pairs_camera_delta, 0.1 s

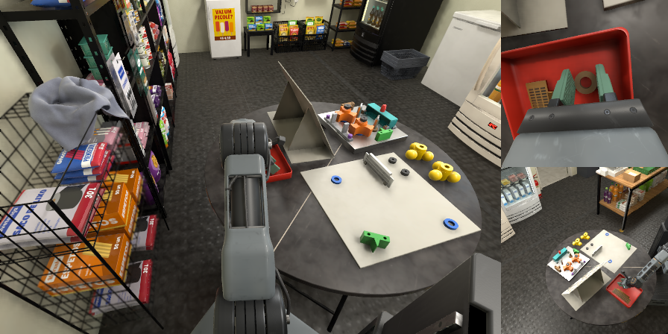R 87 -4 953, 60 47 65, 25 66 -71, 36. Base. Head -54 43. Camera 673, 0 -73 -68

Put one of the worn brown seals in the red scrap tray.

position x=+0 y=+0 z=+0 rotation rx=+0.1 ry=+0.0 rz=+0.0 grip=+12 | base forward=+0 left=+0 turn_left=+0.0
